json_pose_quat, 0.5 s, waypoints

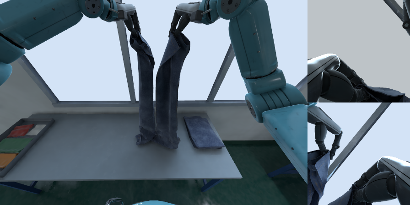R 584 -77 881, 50 33 -80, 74 33 59, 0, tips 14 40 126, 22 50 126, 6 51 127. L 638 73 883, 51 -28 -81, -75 31 -58, 0, tips 17 -39 125, 22 -53 126, 6 -47 126. Base. Head 0 40. Camera 96 0 940, 77 0 -64, 0 -100 0
{"right": {"position": [0.584, -0.077, 0.881], "rotation": [0.129, 0.503, 0.805, 0.286], "gripper": 0.000, "thumb": [0.014, 0.040, 0.126], "index": [0.022, 0.050, 0.126], "middle": [0.006, 0.051, 0.127]}, "left": {"position": [0.638, 0.073, 0.883], "rotation": [0.146, -0.524, 0.795, -0.270], "gripper": 0.000, "thumb": [0.017, -0.039, 0.125], "index": [0.022, -0.053, 0.126], "middle": [0.006, -0.047, 0.126]}, "base": [0.000, 0.000, 0.000], "head": [0.000, 0.699]}

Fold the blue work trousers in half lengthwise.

{"right": {"position": [0.583, -0.076, 0.931], "rotation": [0.129, 0.502, 0.805, 0.287], "thumb": [0.018, 0.077, 0.110], "index": [0.018, 0.028, 0.115], "middle": [0.005, 0.038, 0.119]}, "left": {"position": [0.637, 0.073, 0.934], "rotation": [0.145, -0.524, 0.794, -0.271], "thumb": [0.019, -0.071, 0.110], "index": [0.018, -0.030, 0.115], "middle": [0.005, -0.037, 0.119]}}
